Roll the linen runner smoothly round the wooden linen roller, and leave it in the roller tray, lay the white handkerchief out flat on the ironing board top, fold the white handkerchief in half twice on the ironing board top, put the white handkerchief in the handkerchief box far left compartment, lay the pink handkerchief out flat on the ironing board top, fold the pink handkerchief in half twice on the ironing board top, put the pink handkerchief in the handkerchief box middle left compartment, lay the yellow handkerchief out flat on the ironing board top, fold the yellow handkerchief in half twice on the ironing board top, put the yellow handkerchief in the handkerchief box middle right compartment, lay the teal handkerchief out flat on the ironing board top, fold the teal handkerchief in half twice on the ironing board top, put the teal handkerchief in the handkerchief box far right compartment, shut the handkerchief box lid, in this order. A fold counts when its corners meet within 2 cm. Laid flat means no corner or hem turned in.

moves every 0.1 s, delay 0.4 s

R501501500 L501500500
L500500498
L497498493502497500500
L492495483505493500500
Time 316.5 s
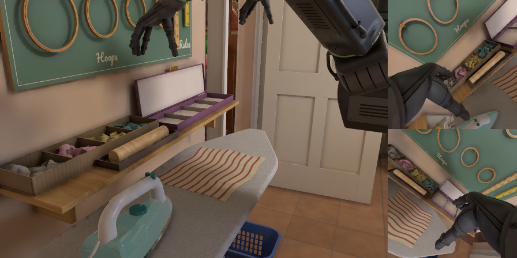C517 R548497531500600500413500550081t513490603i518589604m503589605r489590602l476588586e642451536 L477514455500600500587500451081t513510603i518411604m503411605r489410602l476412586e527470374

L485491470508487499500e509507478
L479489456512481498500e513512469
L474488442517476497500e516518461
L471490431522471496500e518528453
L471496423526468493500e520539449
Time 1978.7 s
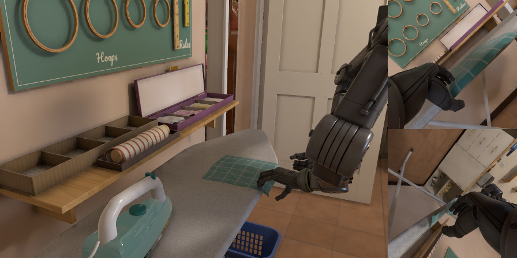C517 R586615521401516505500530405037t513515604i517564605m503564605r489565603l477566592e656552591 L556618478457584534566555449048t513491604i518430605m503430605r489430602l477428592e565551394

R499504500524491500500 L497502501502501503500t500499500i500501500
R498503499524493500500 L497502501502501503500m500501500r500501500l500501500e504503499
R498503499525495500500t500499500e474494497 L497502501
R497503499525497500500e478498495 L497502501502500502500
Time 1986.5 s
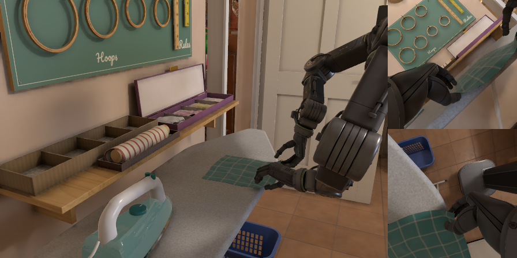C517 R573613523415553495553585503015t513528603i517554605m504556605r489553602l476555592e622542585 L551613479448574543557567453016t513475604i518445605m503447605r490447602l477445592e568552392

Rt500505500i500494500m500495500r500495500l500495500 Lt500496500i500504500m500505500r500505500l500506500
Rt500505500i500495500m500495500r500495500l500494500 Lt500496500i500504500m500505500r500506500l500506500
Rt500505500i500494500m500495500r500495500l500494500 Lt500496500i500504500m500505500r500506500l500505500
Rt500505500i500494499m500495500r500495500 Lt500496500i500504500m500505500
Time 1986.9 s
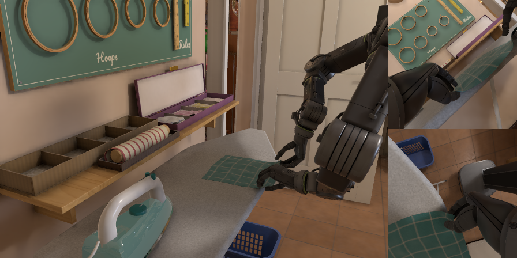C517 R573614523415553495553585503010t513528605i517550605m504550605r489548602l477548592e623542585 L552614479448574543557567453008t513472604i518449605m503453605r490453602l477452592e568553392

Rt500506500i500494499m500495500r500496500 Lt500496500i500504500
Rt500507499i500494498m500495500 Lt500494500i500505500m500504499
Rt500509498i500495498m500498499 Lt500493499i500506499
Rt501516494i499491496m500495497 Lt500493499i500507498
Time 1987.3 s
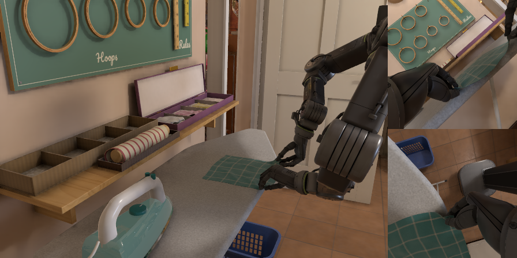C517 R573614523415553495553585503000t513533605i518545606m504544605r489542602l477541592e623542585 L552614479448574543557567453000t513468605i518453605m503458606r489460603l476459592e568553392

Rt502524490i498488495m501494496 Lt501491497i499505498m501504498
Rt503527488i498487494m501493496 Lt502483494i499508497m501507497
Rt503526489 Lt503475489i498512495m501509495
Lt503474488i498513494
